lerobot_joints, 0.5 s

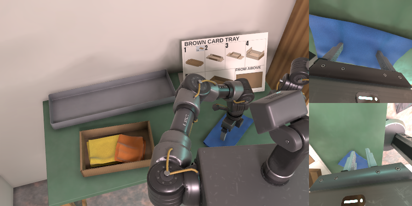R joints 97 37 -116 104 -62 5 53, 503 -245 93, -3 13 -99, -97 -24 0, 30. L joints 84 -14 -114 68 -67 3 42, 489 -68 14, 0 0 -100, 74 -67 0, 100. Torso joints 801. Base. Camera -242 295 1203, 61 -2 -79, -6 -100 -2
{"right_j1.pos": 97.1, "right_j2.pos": 36.8, "right_j3.pos": -115.6, "right_j4.pos": 104.1, "right_j5.pos": -61.7, "right_j6.pos": 5.1, "right_j7.pos": 52.6, "right_grip.pos": 27, "left_j1.pos": 84.3, "left_j2.pos": -14.2, "left_j3.pos": -113.9, "left_j4.pos": 67.8, "left_j5.pos": -67.2, "left_j6.pos": 3.3, "left_j7.pos": 41.5, "left_grip.pos": 90, "t1.pos": 801.1, "forward.pos": 0.0, "left.pos": 0.0, "turn_left.pos": 0.0}

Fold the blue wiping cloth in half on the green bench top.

{"right_j1.pos": 97.0, "right_j2.pos": 36.8, "right_j3.pos": -115.6, "right_j4.pos": 104.0, "right_j5.pos": -61.6, "right_j6.pos": 5.1, "right_j7.pos": 52.4, "right_grip.pos": 27, "left_j1.pos": 83.5, "left_j2.pos": -13.4, "left_j3.pos": -112.8, "left_j4.pos": 65.6, "left_j5.pos": -68.4, "left_j6.pos": 3.1, "left_j7.pos": 49.7, "left_grip.pos": 91, "t1.pos": 801.8, "forward.pos": 0.0, "left.pos": 0.0, "turn_left.pos": 0.0}
